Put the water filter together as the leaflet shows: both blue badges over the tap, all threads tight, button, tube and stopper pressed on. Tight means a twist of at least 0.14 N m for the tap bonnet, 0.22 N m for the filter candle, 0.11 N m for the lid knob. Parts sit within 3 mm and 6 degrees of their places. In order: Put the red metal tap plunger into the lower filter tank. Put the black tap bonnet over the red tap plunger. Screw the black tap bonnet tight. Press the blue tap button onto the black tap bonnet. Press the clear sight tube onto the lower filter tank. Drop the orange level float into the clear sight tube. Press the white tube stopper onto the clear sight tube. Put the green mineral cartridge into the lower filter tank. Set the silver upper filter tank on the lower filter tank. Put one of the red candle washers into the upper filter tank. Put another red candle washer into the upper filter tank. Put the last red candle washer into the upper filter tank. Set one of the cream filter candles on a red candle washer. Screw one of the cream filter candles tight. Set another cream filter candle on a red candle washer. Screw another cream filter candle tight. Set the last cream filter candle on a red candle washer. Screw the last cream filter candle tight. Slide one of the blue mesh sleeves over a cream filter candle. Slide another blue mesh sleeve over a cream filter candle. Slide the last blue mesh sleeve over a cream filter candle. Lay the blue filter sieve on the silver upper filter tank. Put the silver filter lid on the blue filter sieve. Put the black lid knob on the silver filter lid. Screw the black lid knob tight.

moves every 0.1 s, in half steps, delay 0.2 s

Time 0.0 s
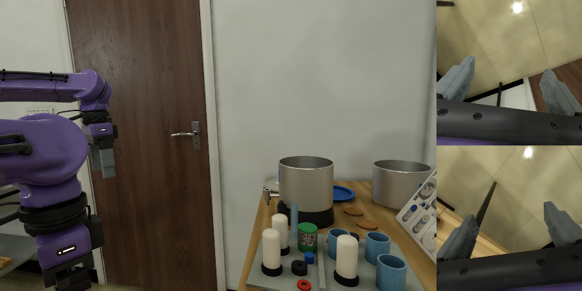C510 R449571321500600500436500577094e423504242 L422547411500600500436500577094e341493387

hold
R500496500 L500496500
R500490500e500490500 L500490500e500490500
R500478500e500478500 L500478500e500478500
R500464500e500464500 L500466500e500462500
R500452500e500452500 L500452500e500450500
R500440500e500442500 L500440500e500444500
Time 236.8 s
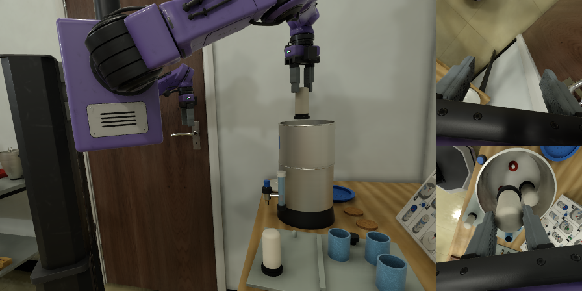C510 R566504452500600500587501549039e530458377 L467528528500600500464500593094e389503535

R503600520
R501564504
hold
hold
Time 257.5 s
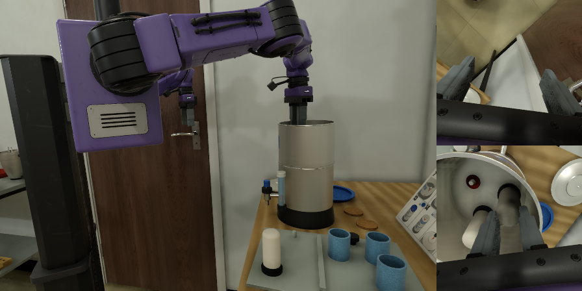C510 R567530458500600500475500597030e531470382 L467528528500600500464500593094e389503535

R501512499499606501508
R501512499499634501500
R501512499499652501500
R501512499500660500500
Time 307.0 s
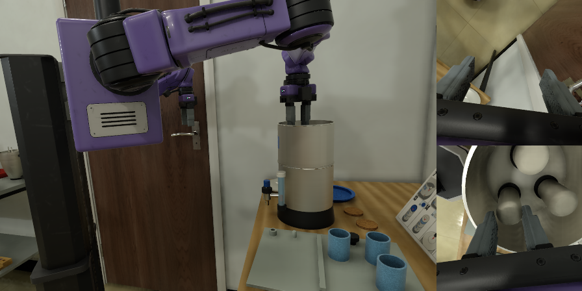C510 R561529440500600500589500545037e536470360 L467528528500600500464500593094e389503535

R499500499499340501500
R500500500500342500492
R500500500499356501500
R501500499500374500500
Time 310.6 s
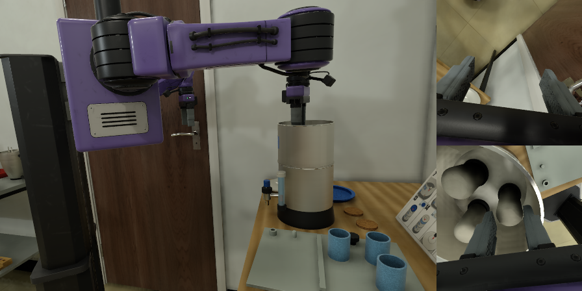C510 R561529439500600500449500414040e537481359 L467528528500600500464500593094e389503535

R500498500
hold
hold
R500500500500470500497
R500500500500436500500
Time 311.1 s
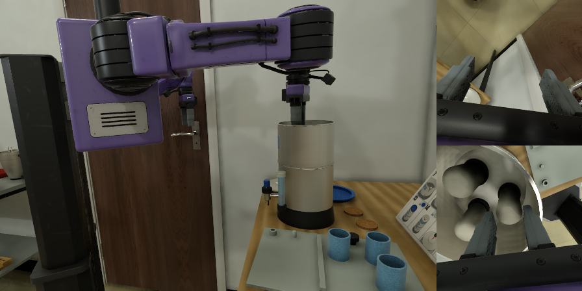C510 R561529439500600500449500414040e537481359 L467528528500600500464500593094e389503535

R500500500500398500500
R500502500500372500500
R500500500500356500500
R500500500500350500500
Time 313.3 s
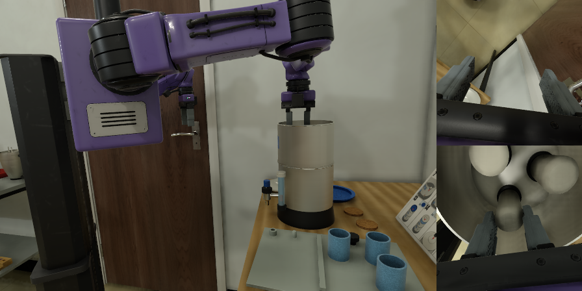C510 R561533440500600500594500466038e536475360 L467528528500600500464500593094e389503535

R501516499500518500500
R501518499500538500500
R503522497500556500500
R503524497500564500500
R503528497500566500500
R501530499499568501500
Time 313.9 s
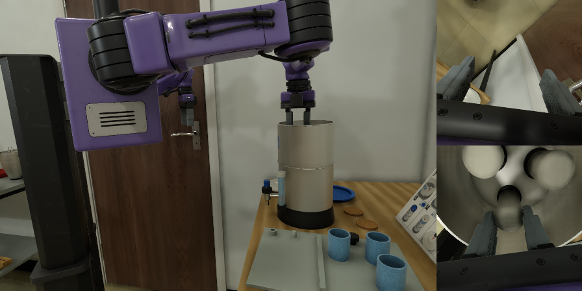C510 R561533440500600500587500450038e537476359 L466528528500600500464500593094e389503535

R501534499499568501500
R501534499499570501505
R503534497499570501504
R503534497499568501500
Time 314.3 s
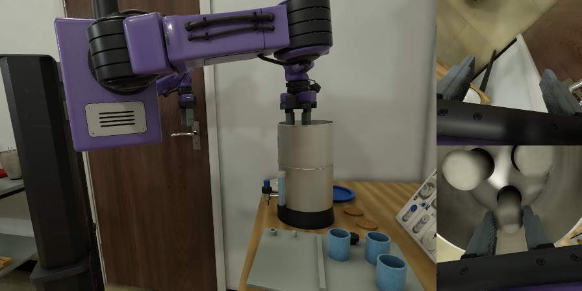C510 R561534440501600501566500424039e537478359 L466528527500600500464500593094e389503535

R503532497499550501500
R503528497499532501500
hold
hold
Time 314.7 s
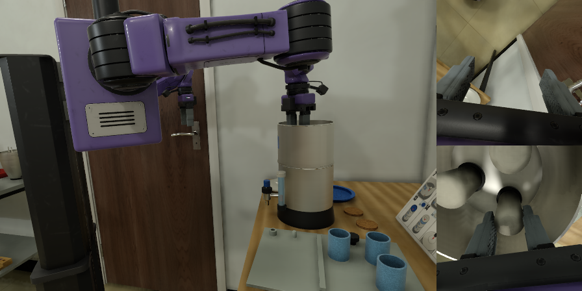C510 R561536439501600500539500408039e537480359 L466528528500600500464500593094e389503535

hold
hold
R503512500500502503514
R503502500500502503507
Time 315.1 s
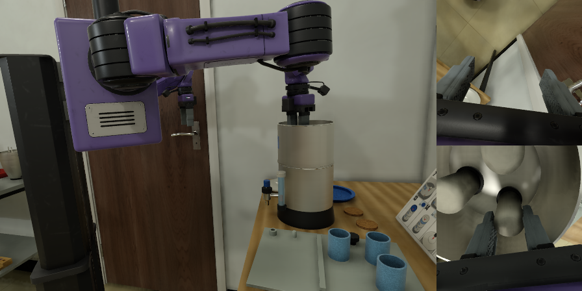C510 R561536439501600500536500407038e537480359 L466528528500600500464500593094e389503535

R501500501
hold
hold
hold
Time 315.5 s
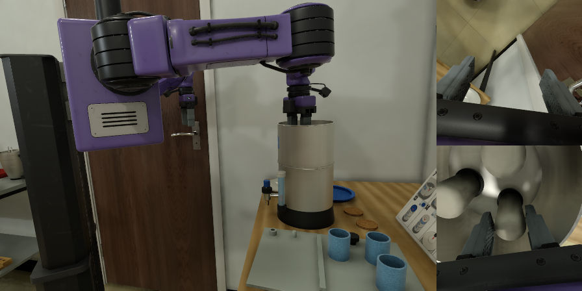C510 R562537440500600500535500406045e537480359 L467528528500600500464500593094e389503535

hold
hold
hold
hold
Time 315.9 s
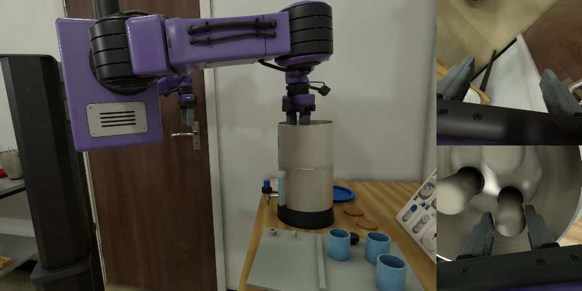C510 R561536440500600500535500406045e537480359 L467528528500600500464500593094e389503535

hold
hold
hold
R501472499
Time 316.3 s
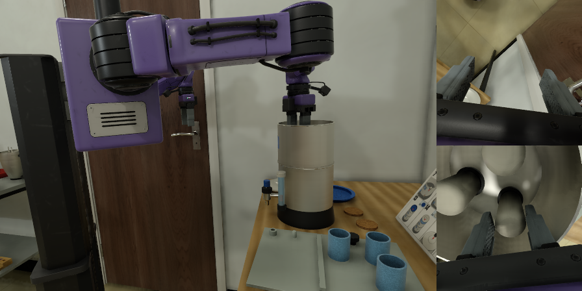C510 R561536440500600500535500406045e537480359 L467528528500600500464500593094e389503535

R501442496
R503400486500502500500
R505378468500506500500
R511386431500512500500
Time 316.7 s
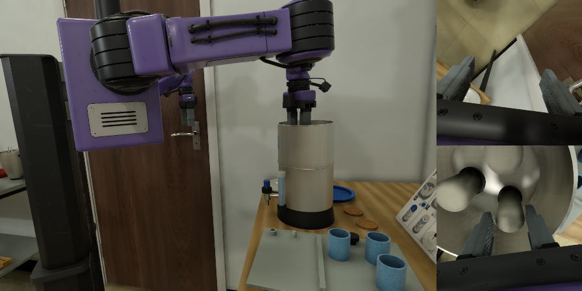C510 R561530439500600500535500406045e537476359 L467528528500600500464500593094e389503535

R516414394500518500500e488464411
R521466362499524501500e484494384
R525514343499526501517
R525562343499526501500
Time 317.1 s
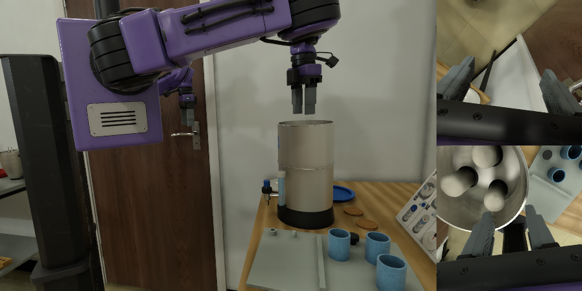C510 R563515427501600501528501404045e535469348 L467528528500600500464500593094e389503535

R525596352499526501500
R520624369499522501500
R517642386499520501500
R512656407497516500500
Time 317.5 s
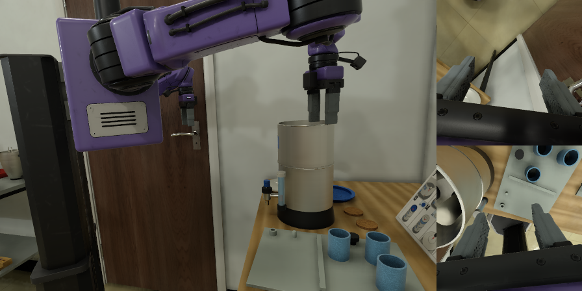C510 R567526404500600501515501401062e531476329 L467528528500600500464500593094e389503535

R511664425499512499500
R508672448500508500500
R506676466500506500500e490568493
R502672482e497568508
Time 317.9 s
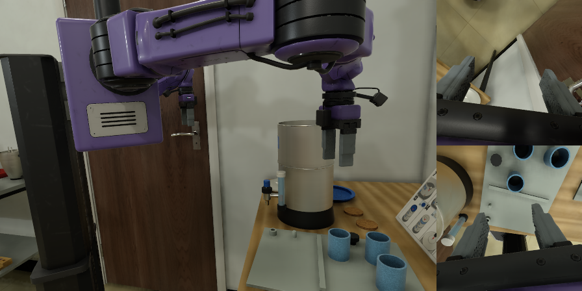C510 R569550391500600500507500400062e527485320 L467528528500600500464500593094e389503535

R500660492e500566517
R500630497
R499596499
R499558501
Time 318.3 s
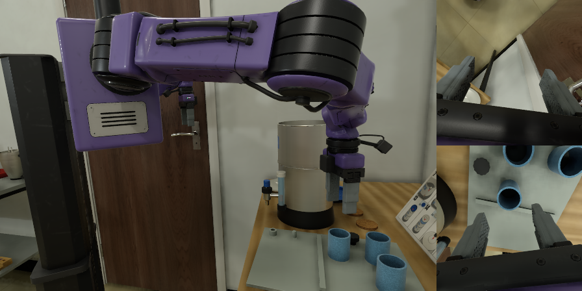C510 R570575389499600500505500400062e527495322 L467528528500600500464500593094e389503535

hold
hold
hold
hold
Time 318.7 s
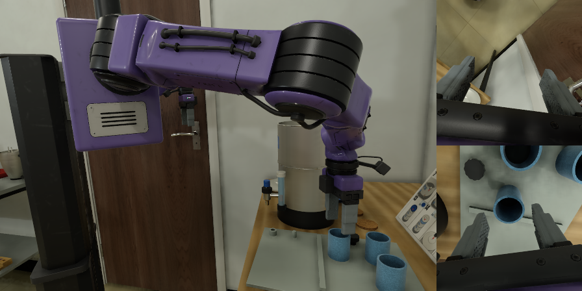C510 R570582389500600500506500400062e527498323 L467528528500600500464500593094e389503535

R501522501
R501540501
R500552500
R500548500
R500534500
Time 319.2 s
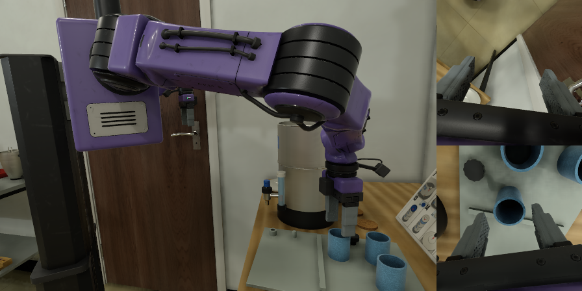C510 R570585389500600500506500400062e527499325 L467528528500600500464500593094e389503535

hold
hold
hold
hold
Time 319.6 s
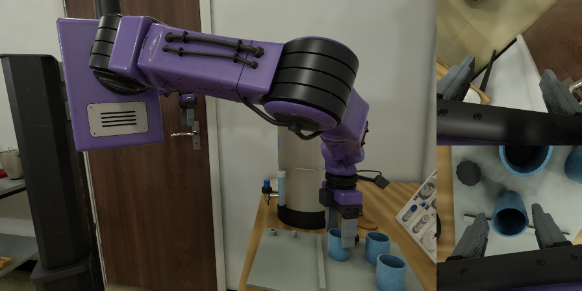C510 R570590389500600500506500400062e527501326 L467528528500600500464500593094e389503535

R500500500500500500484
hold
hold
hold
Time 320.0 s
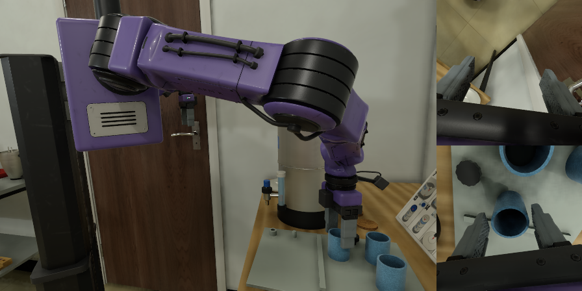C510 R570591389500600500506500400048e527501326 L467528528500600500464500593094e389503535

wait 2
R500470500
R500438500
R501392499
R499360499
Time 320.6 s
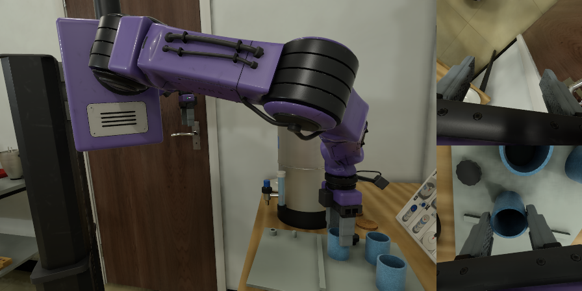C510 R570588389500600500506500400048e527500325 L467528528500600500464500593094e389503535

R500334500
R500320503e493436473
R500314511500502500500
R503314520500504500500
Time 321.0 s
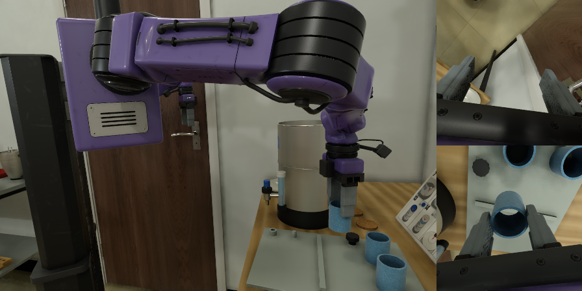C510 R570565389500600500506500400048e526490320 L467528528500600500464500593094e389503535

R504318535499506501500
R509320552499508501500
R512330575499512501500
R518340595499516501500
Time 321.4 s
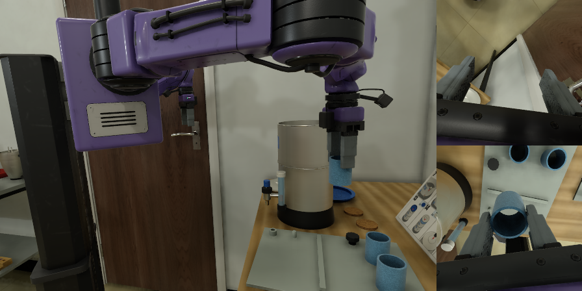C510 R571538393501600500503500400048e527481321 L467528528500600500464500593094e389503535

R520358618501520501500
R523378635501522501500
R527406653500524500500
R530434664500526500500
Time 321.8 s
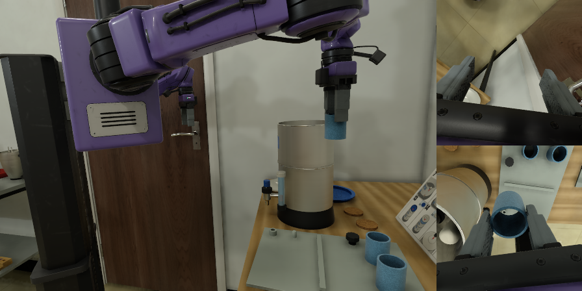C510 R574515409500600500494500400048e533470336 L467528528500600500464500593094e389503535

R530470667500528500500
R527502659501526499500
R520530623501520499500
R513544582500514497500
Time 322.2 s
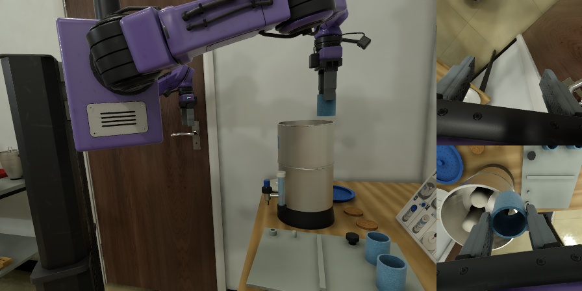C510 R578507434499600500480499402048e535465363 L467528528500600500464500593094e389503535

R508538543
hold
hold
hold
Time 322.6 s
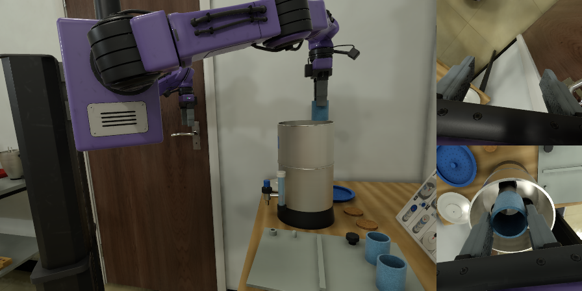C510 R580513444500600499474499403048e533468375 L467528528500600500464500593094e389503535

R501502501
hold
hold
R501514499
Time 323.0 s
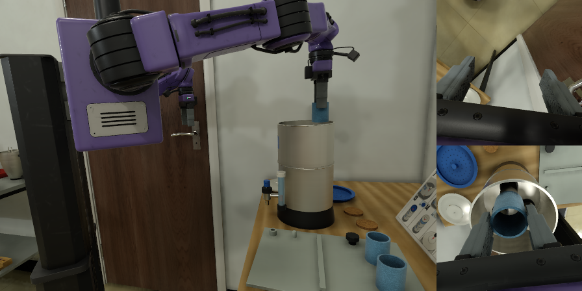C510 R580513444500600500474500403048e533469375 L467528528500600500464500593094e389503535

R501526499
R501534499
R501536499
R501530499
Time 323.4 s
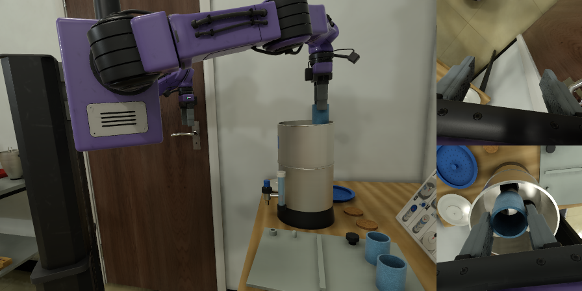C510 R580516444500600500474500403048e534470375 L467528528500600500464500593094e389503535

R501526499
R499524499e506522494
R499526499
R499538499
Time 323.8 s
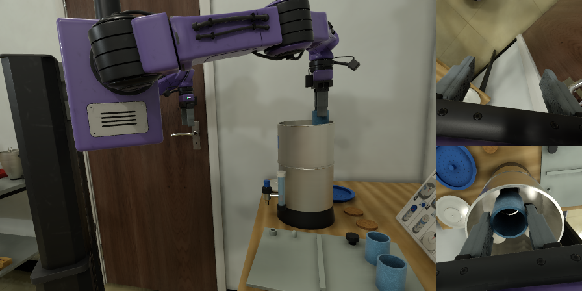C510 R580520444500600500474500403048e534473374 L467528528500600500464500593094e389503535

R500552500
R500564500
R500570500
R500572500
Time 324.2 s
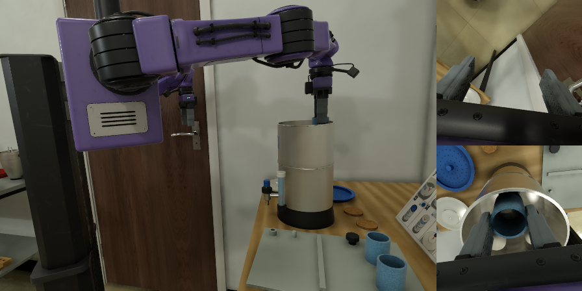C510 R580527444500600500474500403048e535477374 L467528528500600500464500593094e389503535

R500570500
R500558500
R500544500
R500526500
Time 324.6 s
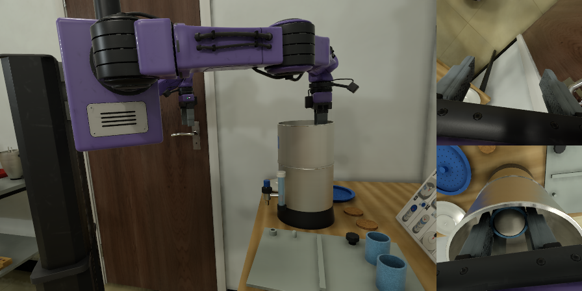C510 R580538444500600499474500403048e535483373 L467528528500600500464500593094e389503535

hold
hold
hold
hold
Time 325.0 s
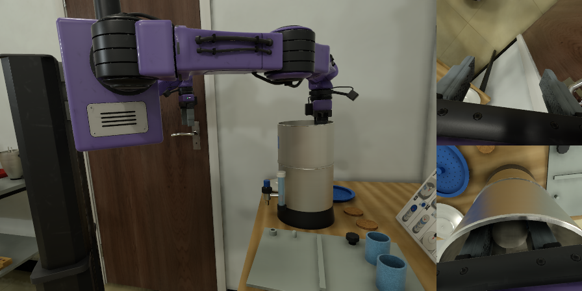C510 R580541444500600500474500403048e535484373 L467528528500600500464500593094e389503535

R499500499501500501509
hold
hold
R500500500500500500500
hold
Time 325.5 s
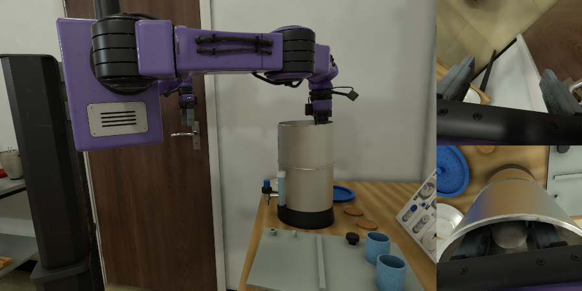C510 R580541444500600500474500403057e535484373 L467528528500600500464500593094e389503535

hold
hold
R500470500
R500436500
R500390497
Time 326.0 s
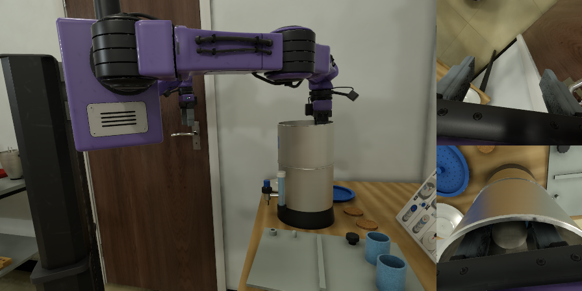C510 R580541444500600500474500403057e535484373 L467528528500600500464500593094e389503535

R500360489500506500500
R505354462500522500500
R509368429500542500500
R517414386500566500500
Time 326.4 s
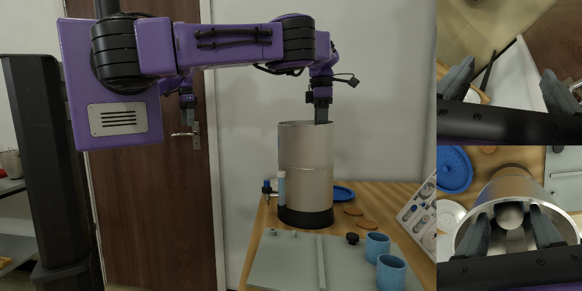C510 R580526444500600500473500404057e535475372 L467528528500600500464500593094e389503535

R521464353500584500505
R524520333501596501500
R524562331500598503500
R523596340500592503500
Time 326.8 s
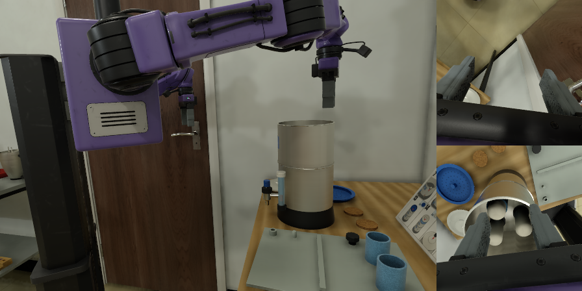C510 R583512428501600500444501417062e536471356 L467528528500600500464500593094e389503535

R520618355499586501500
R518638370499576501500e475580401
R517650386499568501500e472582421
R512662401499558501500e472580435
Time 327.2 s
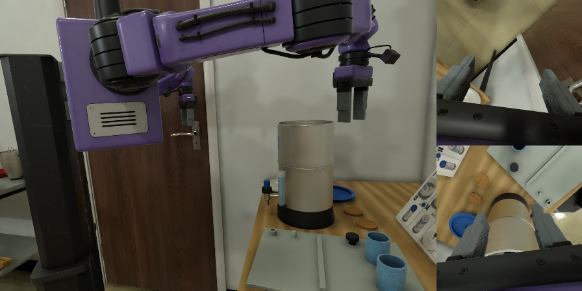C510 R586526404500600501412500453062e534480336 L467528528500600500464500593094e389503535

R512668415500548500500e474578453
R509676432499538499500e476576470
R508676448499530499500
R503666463499522499500
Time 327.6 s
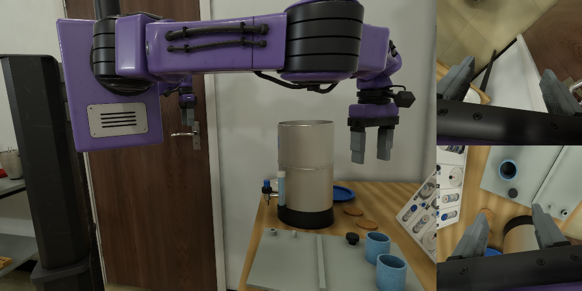C510 R589550389500600500402500482062e530493328 L467528528500600500464500593094e389503535

R500646477
R500610489
R500576494501502499500
R499542499
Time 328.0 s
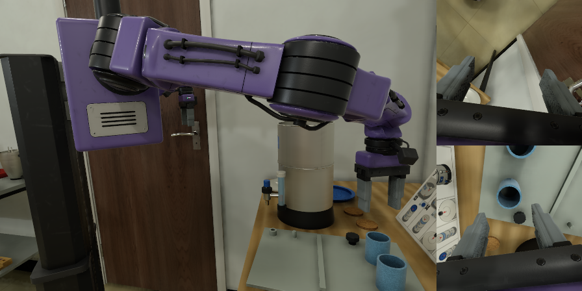C510 R589575383500600500400500494062e528502329 L467528528500600500464500593094e389503535

hold
hold
hold
hold
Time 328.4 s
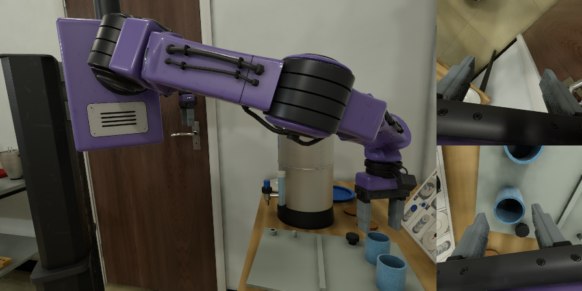C510 R589582383500600500400500495062e528504330 L467528528500600500464500593094e389503535

R501520501
R501540501
R501552501
R503548500
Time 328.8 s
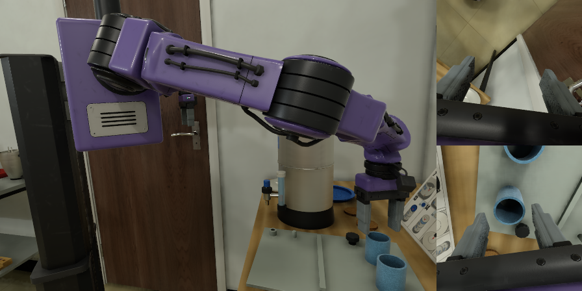C510 R589584383500600500400500494062e528505330 L467528528500600500464500593094e389503535

R501532501
hold
hold
hold
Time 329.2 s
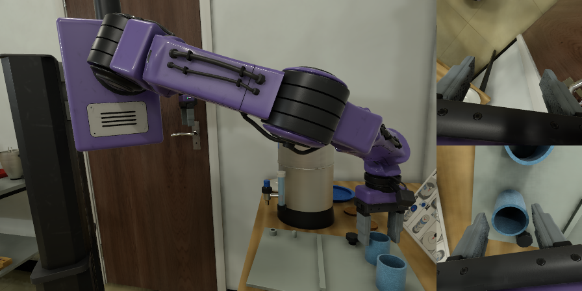C510 R590590383500600500400500494062e528508333 L467528528500600500464500593094e389503535

hold
R500500500500500500484
hold
hold
hold
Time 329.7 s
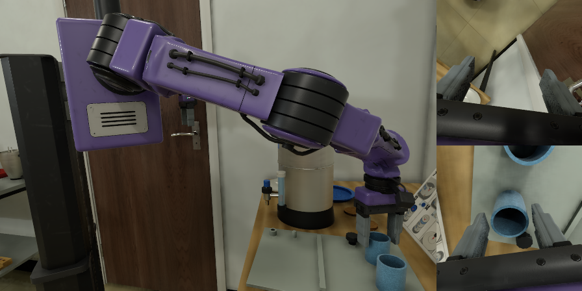C510 R589590383500600500400500494048e528508333 L467528528500600500464500593094e389503535

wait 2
R500470500
R500434500
R501386499
R499350499
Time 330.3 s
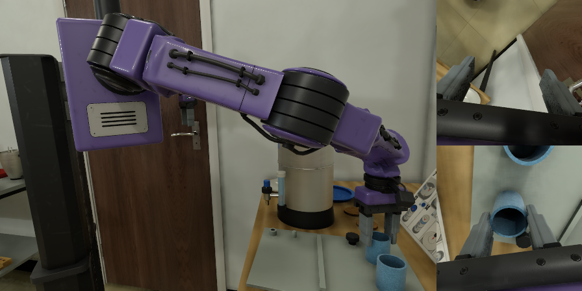C510 R590587383500600500400500494048e528507332 L467528528500600500464500593094e389503535

R500324500e503432466
R499310501
R496306507
R493306515
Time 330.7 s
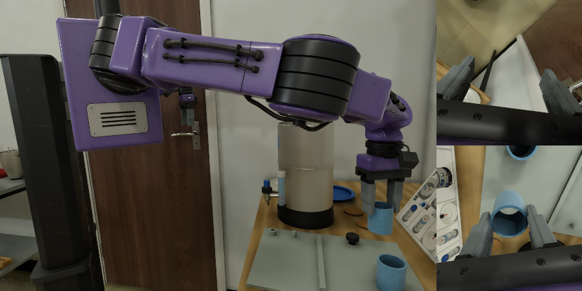C510 R590564383501600500400501494048e528497326 L467528528500600500464500593094e389503535

R488310534499498501500
R481316555499496501500
R475328583499494501500
R467344609500492503500
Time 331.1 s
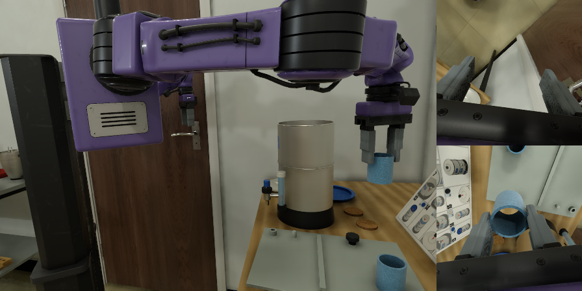C510 R589535387501600500400501494048e530485326 L467528528500600500464500593094e389503535

R458370634500490503500
R452394654499488501500
R448422666500486500500
R446446676500486500500e517472635
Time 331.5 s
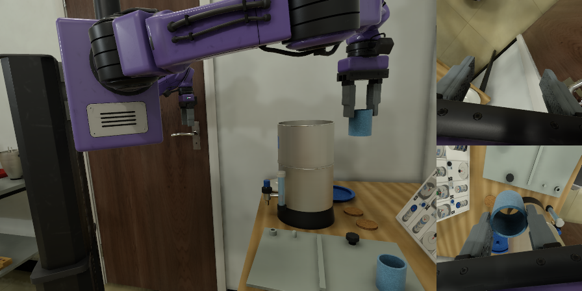C510 R583513405500600500401500489048e534475338 L467528528500600500464500593094e389503535

R443470682500486500500
R442490683500486500500
R443510679500486500500
R448524669501486499500
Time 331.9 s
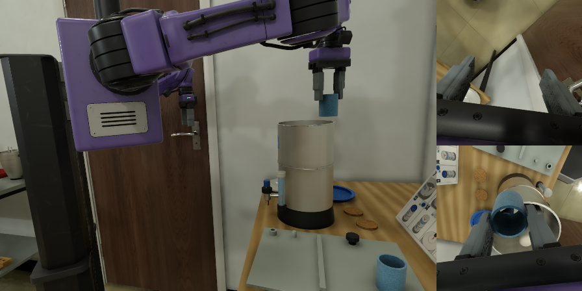C510 R575507431500600499402500482048e536470360 L467528528500600500464500593094e389503535

R456534638501488499500
R467538603
R480530559503494500500
R491518528
